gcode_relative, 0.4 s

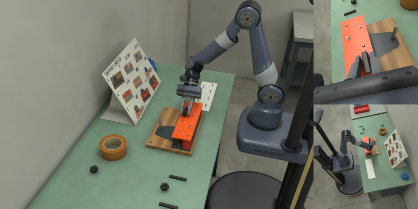R 418 149 104, -1 69 -72, 100 1 -1, 23. Base. Camera 167 1325 997, 26 -77 -58, -95 -31 -1

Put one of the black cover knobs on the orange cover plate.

G91 G1 X-1.1 Y13.7 Z35.7 A-1.9 B-8.4 C10.1 S43.7
